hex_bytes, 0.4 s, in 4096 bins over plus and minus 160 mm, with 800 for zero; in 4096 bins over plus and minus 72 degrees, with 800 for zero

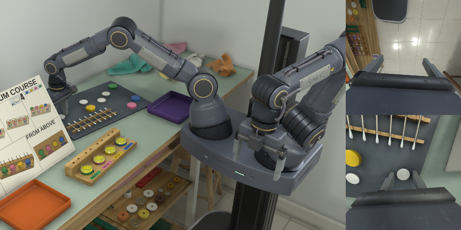R -406 952 1531, 0 100 0, -48 0 -88, 50. L 258 713 933, 0 100 0, 79 0 -61, 110. Base. Camera 977, 3 52 85, 100 -5 0

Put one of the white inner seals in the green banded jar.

803801817802804800BC3800800800800800800000800800800
